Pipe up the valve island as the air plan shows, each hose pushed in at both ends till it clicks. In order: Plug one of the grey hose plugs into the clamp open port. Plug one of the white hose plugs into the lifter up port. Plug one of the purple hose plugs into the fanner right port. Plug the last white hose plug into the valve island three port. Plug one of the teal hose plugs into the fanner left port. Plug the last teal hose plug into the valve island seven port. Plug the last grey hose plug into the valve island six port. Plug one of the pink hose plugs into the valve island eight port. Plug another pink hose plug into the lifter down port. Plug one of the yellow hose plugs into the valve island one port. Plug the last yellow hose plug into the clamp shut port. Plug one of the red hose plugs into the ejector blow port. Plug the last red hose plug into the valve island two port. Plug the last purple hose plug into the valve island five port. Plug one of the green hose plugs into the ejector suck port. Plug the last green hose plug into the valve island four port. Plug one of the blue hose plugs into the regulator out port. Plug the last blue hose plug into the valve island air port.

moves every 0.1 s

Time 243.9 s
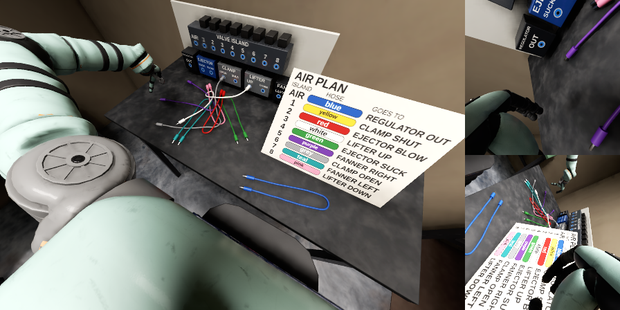C561 R601562270523594526428498569013t514522590i514558591m505536562e595488180 L408610407458590507486501401079t513506604i517415605m504415605e402534320 E530556

L501509499499501498500t500485501i500513500m500513500
L502513499499501496500t500487500i500511500m500512500
L502516498500501496500t500487500i500511500m500512500
L501516498500502496500t500487500i500512500m500512500
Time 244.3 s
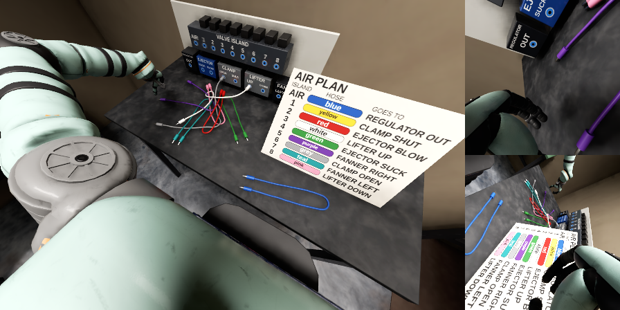C561 R601562270523594526428498569013t514522590i514558591m505536562e595488180 L408617407463593506485501401045t513489605i517430605m504431605e403537321 E530556

L502515498499502496500t500488500i500511500m500512500
L502514498500502496500t500499500i500503500m500502500
L501512498500501497500t501491498i500506499m500503499
L501508498500501498500t500499500i500504500m500503500
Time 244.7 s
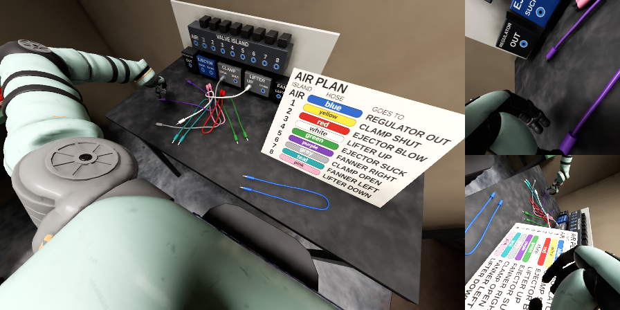C561 R601562270523594526428498569013t514522590i514558591m505536562e595488180 L409624407468594506482501402028t513479604i517439605m504438605e404541322 E530556

L501504498t500495499i500505499m500503500
L501501499500500499500t500502501i500500501m500500501
Lt500501500i500501500m499500500
Lt501490498i500507499m500504499
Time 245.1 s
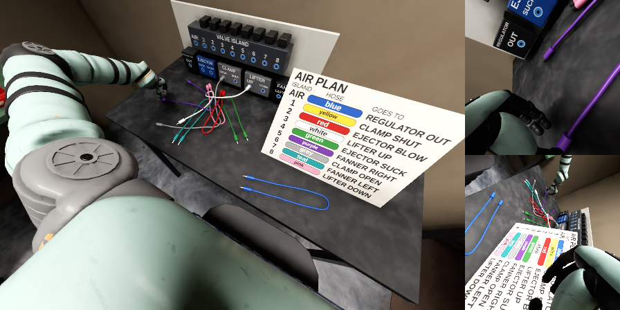C561 R601562270523594526428498569013t514522590i514558591m505536562e595488180 L409625407469595506482501402026t513479604i517442605m503440605e404542323 E530556

Lt500501500i500501500m500501500
Lt500493499i500505499m500503500
Lt499504501i500497500m500501500
L500499498501500500500t500506501i500495500m500498500
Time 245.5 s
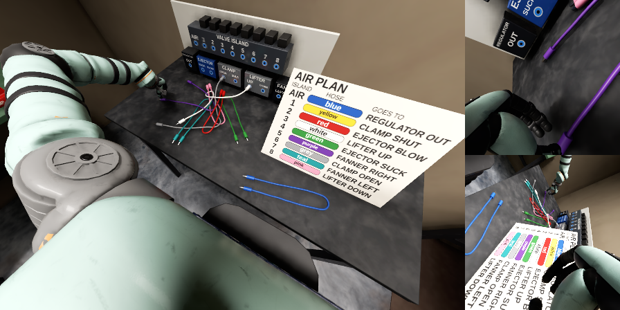C561 R601562270523594526428498569013t514522590i514558591m505536562e595488180 L409625407469595507482501402020t513476604i517445605m503442605e404542323 E530556

L500504498503500500500
L500509498504500499500
L500510498504501499500
L499508498504501499500
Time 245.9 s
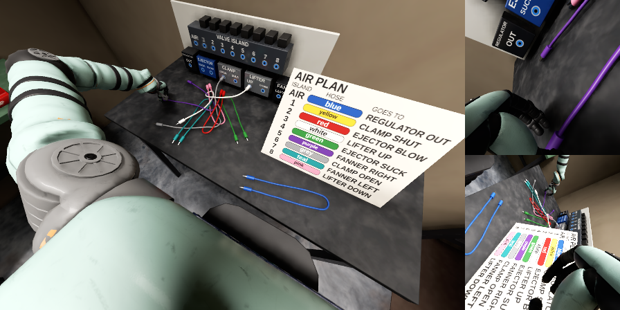C561 R601562270523594526428498569013t514522590i514558591m505536562e595488180 L409629407470595512481506402029t513481605i517440605m503440605e403544322 E530556

hold
hold
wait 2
L501499499
L501500499
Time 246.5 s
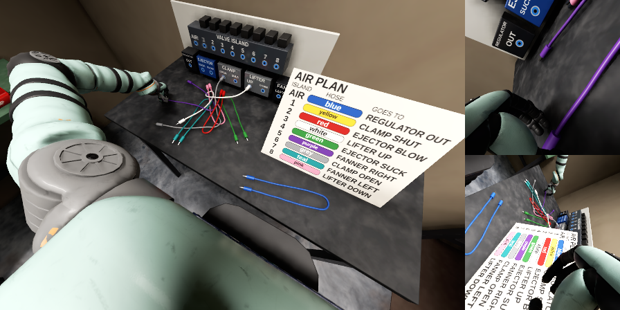C561 R601562270523594526428498569013t514522590i514558591m505536562e595488180 L409630407470595513481508402029t513481605i517440605m503440605e403545322 E530556

L500500499
hold
L500499499
L500500498
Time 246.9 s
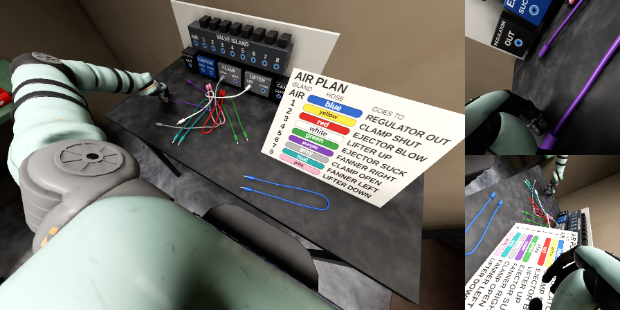C561 R601562270523594526428498569013t514522590i514558591m505536562e595488180 L409631407470595513481508402029t513481605i517440605m503440605e403546322 E530556

hold
L500498499t500501500
hold
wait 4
Lt500496500i500503500m500504500
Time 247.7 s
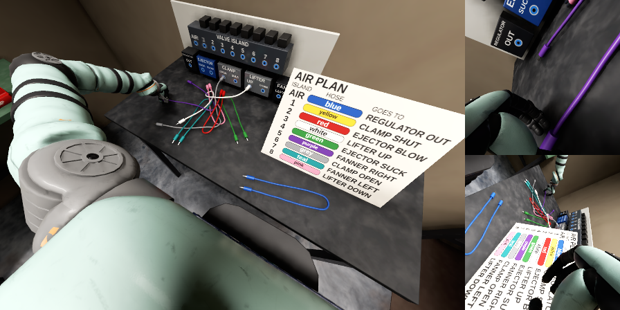C561 R601562270523594526428498569013t514522590i514558591m505536562e595488180 L409631407470595513481508402029t512482604i517440605m503440605e403546322 E530556

Lt500495500i500504500m500505500
Lt500495500
Lt500495500i500504500m500505500
Lt500496500i500504500m500505500
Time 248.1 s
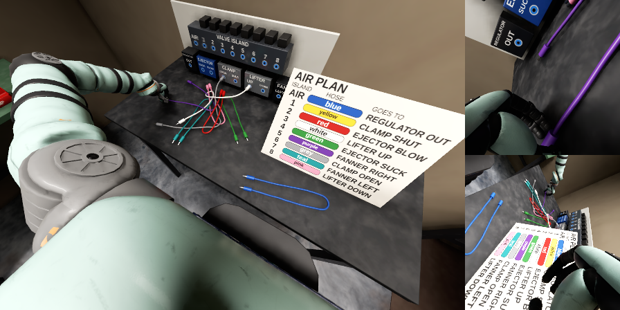C561 R601562270523594526428498569013t514522590i514558591m505536562e595488180 L409631407470595513481508402018t513476605i517445605m503446605e403546322 E530556

Lt500496500m500505500
Lt500496500i500504500m500505500
Lt500496500i500504500m500505500
Li500504500m500501500
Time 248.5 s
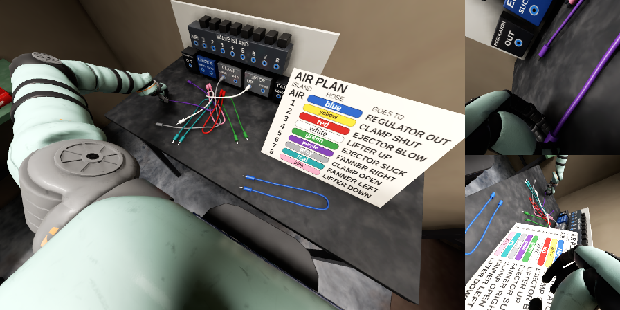C561 R601562270523594526428498569013t514522590i514558591m505536562e595488180 L409631407470595513481508402010t513473605i517449605m503451606e403546322 E530556

Lt500497499i500501500m500501499
Lt501486495i500507497m500504498
Lt503476489i499514494m500508496
Lt503472486i499517492m501510495
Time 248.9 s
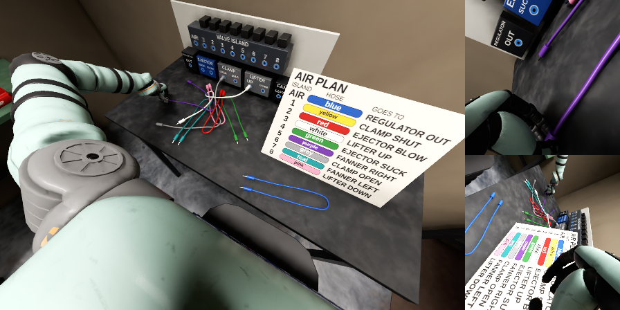C561 R601562270523594526428498569013t514522590i514558591m505536562e595488180 L409631407470595513481508402007t513470604i517449605m503451605e403546322 E530556

Lt503474487m501510495
Li500518492m501510495
Lt503475488
hold
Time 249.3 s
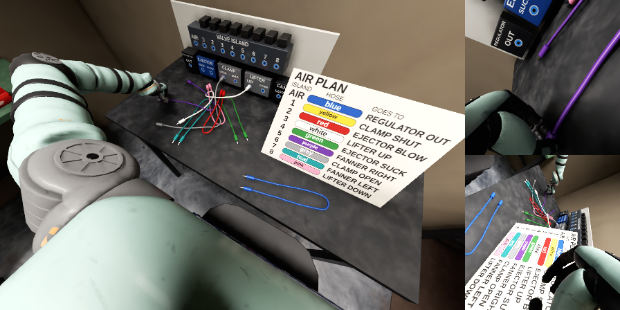C561 R601562270523594526428498569013t514522590i514558591m505536562e595488180 L409631407470595513481508402006t513469604i514449605m504452605e403546322 E530556

hold
hold
hold
L500497498
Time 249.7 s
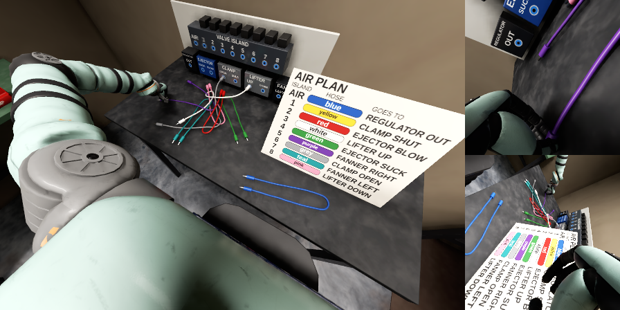C561 R601562270523594526428498569013t514522590i514558591m505536562e595488180 L409631407470595513481508402006t513469604i514449605m504452605e403546322 E530556

L500496498
L501495499
L500493499500499501500t501475488i503519492m500509496
L496486496500496503500
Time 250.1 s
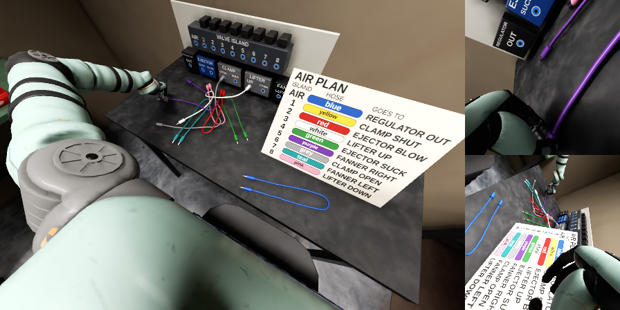C561 R601562270523594526428498569013t514522590i514558591m505536562e595488180 L409629407470594513482508402006t513469604i514449605m503452604e403545322 E530556

L493479492500493506500
L493473485499490507500
L494468478498486508500
L497469471497484508500
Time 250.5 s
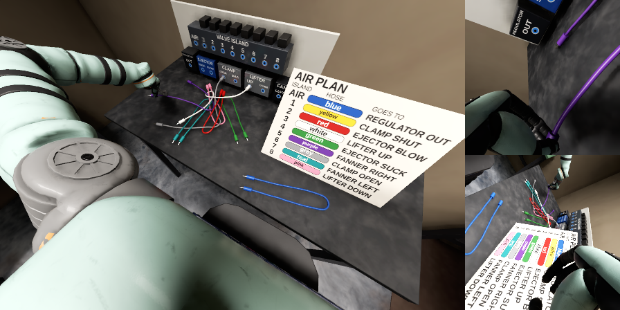C561 R601562270523594525428498569013t514522590i514558591m505536562e595488180 L406617399457590505499505400005t513469604i513450604m503453604e400537318 E530556

L500472467496483507500
L503475465496483507500t503480490i502512495m501507498
L505478464497483506500m501504498
L500499501500501500500t501507503i504496502m500497502
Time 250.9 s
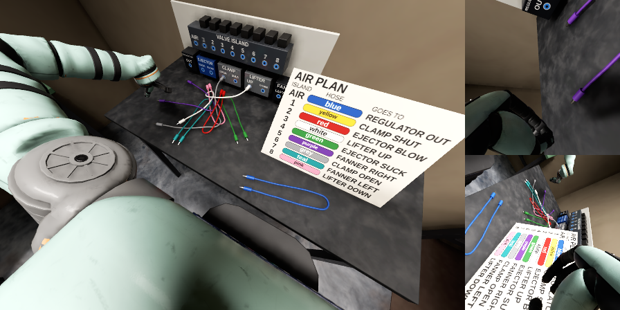C561 R601562270523594526428498569013t514522590i514558591m505536562e595488180 L406608386451587492520502402000t513461601i514454604m504457603e397530314 E530556

Lt500503503i504500501m500501502
Li503501501
Li501503501
L500498498i500504500
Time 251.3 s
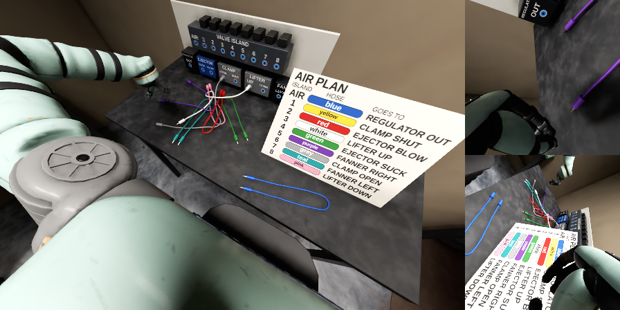C561 R601562270523594525428498569013t514522590i514558591m505536562e595488180 L406610390452587495514502401000t513464604i518454605m504458605e397532314 E530556

Li500505500
Lt500501501i500500501m500501499
Lt499512503i500486503m500507491
Lt499527502i498470501m501511476
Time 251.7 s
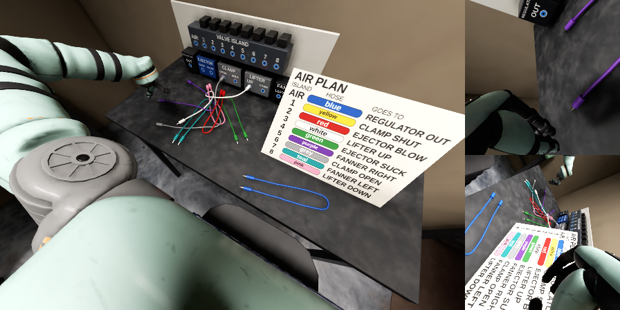C561 R601562270523594526428498569013t514522590i514558591m505536562e595488180 L406610390452587495514502401004t512472607i518448608m503463599e397532315 E530556

Lt500539498i497466499m502506465
Lt501532497i496471496m501498470
Lt501522496i497481496m500496484
hold
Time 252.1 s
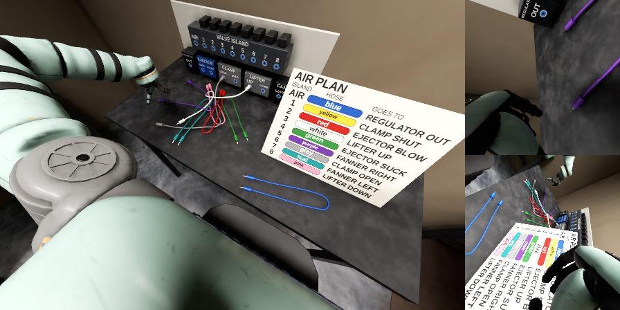C561 R601562270523594526428498569013t514522590i514558591m505536562e595488180 L406610390452587495514502401056t513508604i514413605m505465565e397532314 E530556

Li499496499m500499497
Lt500499500i499501500
L500500502t500493501i499507501
L501502507501502499500t500490498i500512495
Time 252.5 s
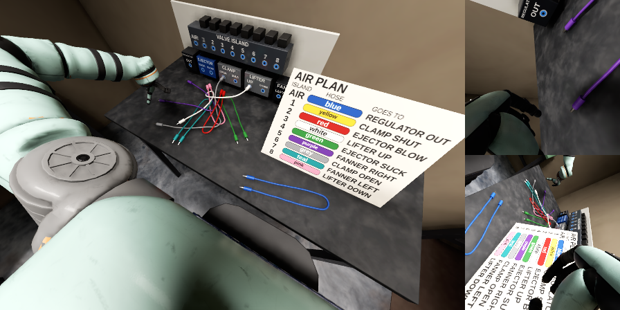C561 R601562270523594526428498569013t514522590i514558591m505536562e595488180 L406611391452588495514502401053t513505604i513417605m505464563e398532315 E530556

L502505511501504499500t500488492i500515488
L502507514501506499500t500488487i500512487
L502509515501506499500t500490489i501510492
L502510515501506499500t500489493i501510497
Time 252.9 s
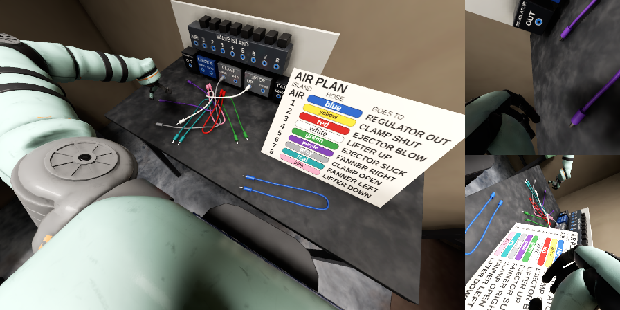C561 R601562270523594526428498569013t514522590i514558591m505536562e595488180 L407615398453588500506503400029t513490592i513434592m505464562e400535318 E530556

L501510514502507498500t500490497i500507499
L501512513502508498500t500494499i500505500
L501513511501508498500i500503500
L501515508501508498500
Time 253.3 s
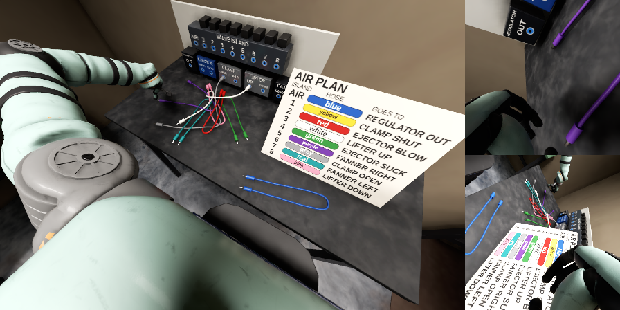C561 R601562270523594526428498569013t514522590i514558591m505536562e595488180 L407621403456590506495504400018t513483591i514440592m505464562e402540321 E530556

L501516506502508499500i500501500
L500517503502507499500t501497500
L500516500501505499500t500499499i500503499
L500514499t500501500i500501500
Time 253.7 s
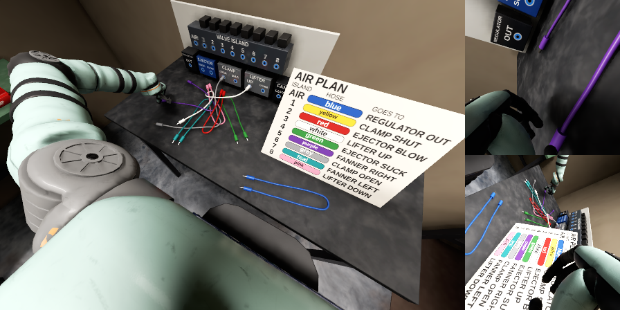C561 R601562270523594526428498569013t514522590i514558591m505536562e595488180 L407630405458590512485506401015t514481590i514442591m505464562e403545322 E530556

L501512499t500499500i500499500
L500508499i500499500
L500504498
hold
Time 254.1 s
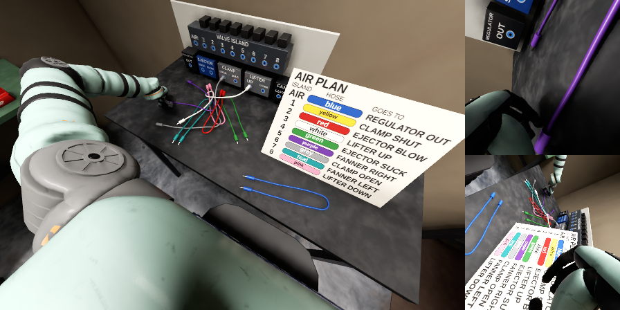C561 R601562270523594526428498569013t514522590i514558591m505536562e595488180 L407634405458590512485506401015t514480590i514441591m505464562e404548323 E530556

hold
hold
hold
hold
L500498500
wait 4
L500499499
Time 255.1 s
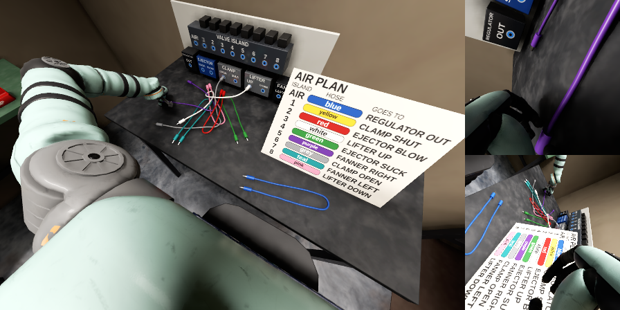C561 R601562270523594526428498569013t514522590i514558591m505536562e595488180 L407634406458590512485506401015t514480590i514441591m505464562e404548323 E530556

hold
L500500499
L500500499
hold
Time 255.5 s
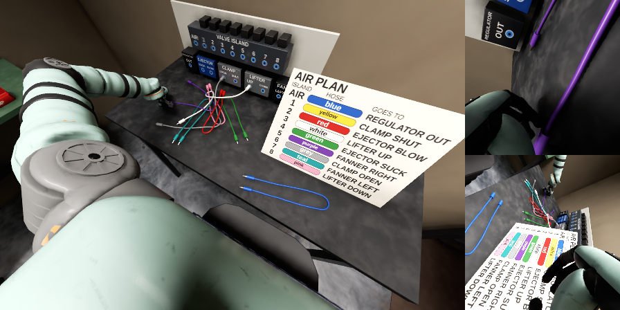C561 R601562270523594526428498569013t514522590i514558591m505536562e595488180 L407634406458590512485506401015t514480590i514441591m505464562e404549323 E530556

L500500498
hold
L500498499
Lt501501501
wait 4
Lt501498500i500502500
Lt501495500i501505500
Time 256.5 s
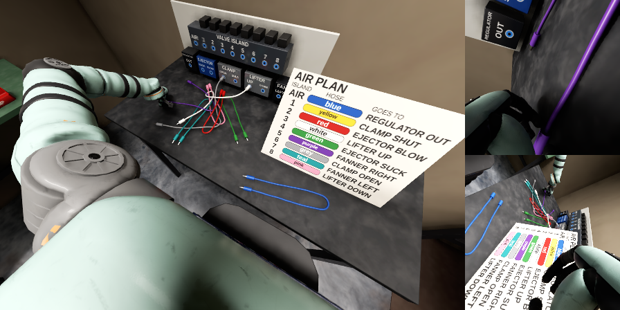C561 R601562270523594526428498569013t514522590i514558591m505536562e595488180 L407634406458590512485506401014t514480590i514442591m505464562e404549323 E530556

hold
Li500505500
Li500504500
Lt500499500i500504500
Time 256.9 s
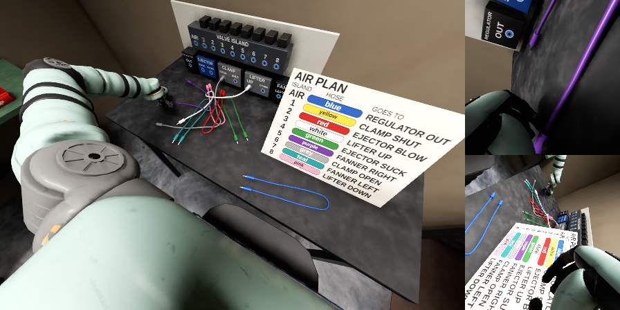C561 R601562270523594526428498569013t514522590i514558591m505536562e595488180 L407634406458590512485506401006t515475590i515448591m505464562e404549323 E530556

Lt500498500i500505500
Lt500497500
Lt500499499i500502499
Lt501493496i502507495m500500498
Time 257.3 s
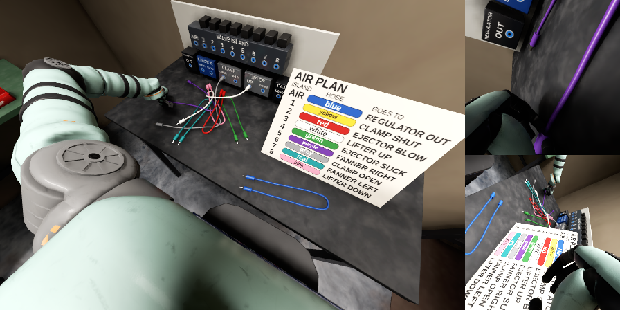C561 R601562270523594526428498569013t514522590i514558591m505536562e595488180 L407634406458590512485506401004t514474590i515450592m506464562e404549323 E530556

Lt502487493i503513491m500500497
Lt501489495i502510494
Lt501495498i501506497m500500497
Lm500500497
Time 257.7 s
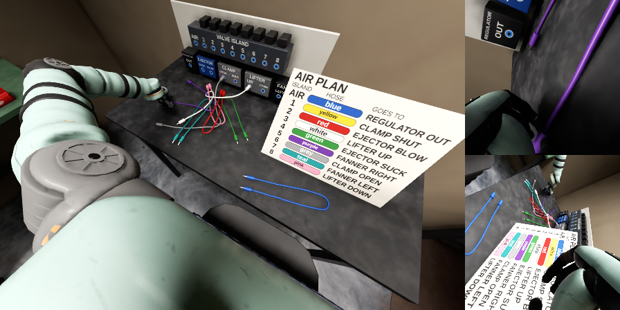C561 R601562270523594526428498569013t514522590i514558591m505536562e595488180 L407634406458590512485506401002t515473589i516451591m506464559e404549323 E530556

hold
Lm500500497
hold
hold
L501497499m500500498
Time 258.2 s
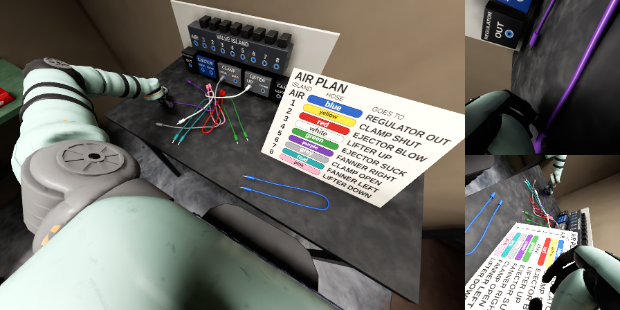C561 R601562270523594526428498569013t514522590i514558591m505536562e595488180 L407634406458590512485506401003t515473589i516451591m506464555e404549323 E530556

L501496499
L500494499
L500492498m500499499
L498488494500498501500
